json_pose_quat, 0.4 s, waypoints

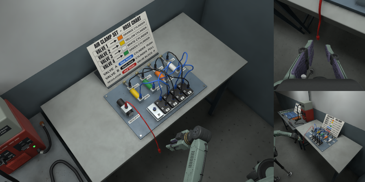R 557 283 862, 25 43 -87, 74 -67 -11, 32. Base. Camera 185 543 2236, 48 -12 -87, -32 -95 -5
{"arm": {"position": [0.557, 0.283, 0.862], "rotation": [0.152, -0.889, -0.379, -0.207], "gripper": 0.032}, "base": [0.000, 0.000, 0.000]}

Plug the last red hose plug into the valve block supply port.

{"arm": {"position": [0.579, 0.335, 0.739], "rotation": [0.202, -0.842, -0.464, -0.186]}}
